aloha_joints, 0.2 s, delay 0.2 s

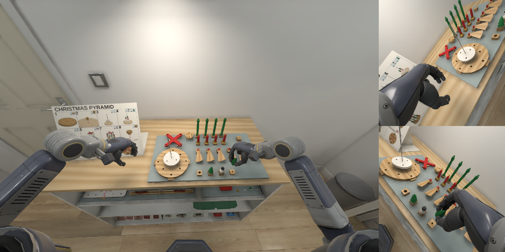R joints 72 45 -72 111 61 -80 2, 443 -206 105, -9 19 -98, 91 42 0, 12, tips 15 32 123, 24 57 125, 6 61 125, -10 42 56, -22 42 51. L joints 83 69 -80 118 72 -72 5, 425 265 152, 0 0 -100, -90 43 0, 40, tips 15 -19 124, 24 -74 125, 6 -74 125, -10 -40 66, -21 -39 59. Torso joints 631. Base. Camera 116 1 619, 74 0 -67, 1 -100 0
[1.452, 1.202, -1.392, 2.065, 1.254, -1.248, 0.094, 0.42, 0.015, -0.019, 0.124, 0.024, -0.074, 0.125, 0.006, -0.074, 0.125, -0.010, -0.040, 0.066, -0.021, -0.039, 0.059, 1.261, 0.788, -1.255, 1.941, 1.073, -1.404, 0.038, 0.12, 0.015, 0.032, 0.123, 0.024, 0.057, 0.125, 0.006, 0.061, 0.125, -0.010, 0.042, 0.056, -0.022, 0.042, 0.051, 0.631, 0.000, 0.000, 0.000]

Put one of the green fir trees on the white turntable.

[1.453, 1.201, -1.393, 2.066, 1.254, -1.248, 0.093, 0.42, 0.015, -0.019, 0.124, 0.024, -0.073, 0.126, 0.006, -0.074, 0.125, -0.010, -0.040, 0.066, -0.021, -0.039, 0.059, 1.004, 0.901, -1.188, 1.830, 1.148, -1.387, 0.027, 0.00, 0.017, 0.045, 0.119, 0.023, 0.049, 0.122, 0.006, 0.052, 0.121, -0.010, 0.042, 0.056, -0.021, 0.041, 0.051, 0.631, 0.000, 0.000, 0.000]
